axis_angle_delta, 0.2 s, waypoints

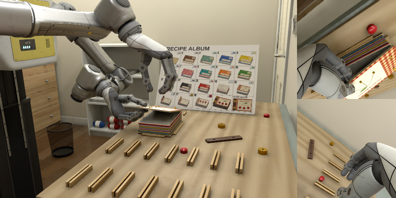R 669 -150 1045, 0 0 -100, 100 1 0, 24, tips 15 30 134, 25 71 136, 6 71 135, -12 71 132. L 555 13 931, 100 2 2, -2 15 99, 3, tips 17 -39 134, 25 -58 136, 6 -57 135, -12 -54 132. Base. Camera 912 -821 1198, -36 90 -25, 93 36 -4

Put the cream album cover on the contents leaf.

right position: 0.0 0.0 0.0; gripper: 2.4; thumb: 0.0 0.0 0.0; ring: 0.0 0.0 -0.1
left position: -0.2 -0.1 -0.5; rotation: 0.01 1.00 0.00 10.1; gripper: 0.4; thumb: 0.0 0.1 0.0; index: 0.0 -0.1 0.0; middle: 0.0 -0.1 0.0; ring: 0.0 -0.1 0.0
base: 0.0 0.0 0.0
